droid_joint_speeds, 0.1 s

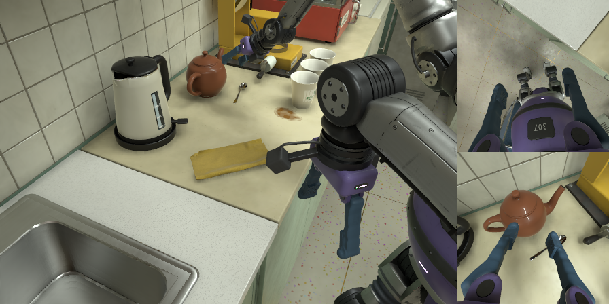R joints -19 139 -52 105 8 -21 9, 331 -777 142, 39 -68 -63, -92 -24 -31, 52. L joints 99 4 -80 84 -82 101 -99, 443 -41 224, 0 0 -100, 0 -100 0, 100. Torso joints 228. Camera 687 244 623, -25 -74 -62, -95 31 0

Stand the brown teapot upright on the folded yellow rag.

[-0.40, 0.03, 0.37, 0.15, 0.33, -0.56, -0.96, 0.48, 0.01, -0.01, 0.01, -0.01, 0.01, 0.01, -0.01, 0.00, -0.008]
